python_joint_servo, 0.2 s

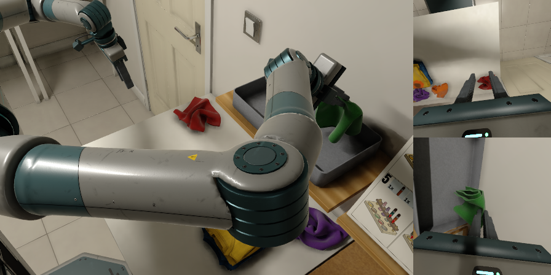R joints 110 49 -116 101 -129 50 -19, 813 -326 541, 79 -1 -62, 62 0 79, 7. L joints 54 56 -61 135 63 -98 70, 484 272 344, 21 0 -98, 0 100 0, 40. Torso joints 942. Base. Camera 176 -716 1115, 37 58 -73, 84 -54 0
right.servo_j([1.924, 0.862, -2.021, 1.762, -2.254, 0.865, -0.323])
right.gripper.move(0.007)
left.servo_j([0.945, 0.976, -1.061, 2.348, 1.105, -1.709, 1.219])
left.gripper.move(0.040)
torso.move(0.942)
base.move(0.000, 0.000, 0.000)

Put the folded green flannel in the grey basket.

right.servo_j([1.902, 0.837, -2.015, 1.692, -2.230, 0.826, -0.350])
right.gripper.move(0.005)
left.servo_j([0.945, 0.976, -1.062, 2.347, 1.105, -1.709, 1.219])
